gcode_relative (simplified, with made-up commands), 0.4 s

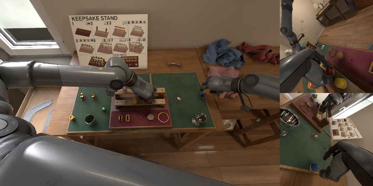R 560 -230 73, 38 4 -93, 14 99 10, 17, tips 17 23 124, 26 69 125, 6 44 75, -13 40 66. L 422 64 87, 19 -9 -98, 17 98 -5, 8, tips 16 -28 123, 25 -62 125, 6 -44 67, -13 -42 61. Base. Head 14 58. Camera 117 17 635, 51 13 -85, 24 -97 0

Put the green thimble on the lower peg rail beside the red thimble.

T2 G91 G1 X0.0 Y0.0 Z0.0 A0.0 B0.0 C0.0 S16.2
T2 M100 (thumb) 0.3 4.6 0.1
T2 M100 (index) 0.1 -6.5 0.1
T2 M100 (middle) 0.0 0.0 5.4
T2 M100 (ring) 0.0 1.0 3.5
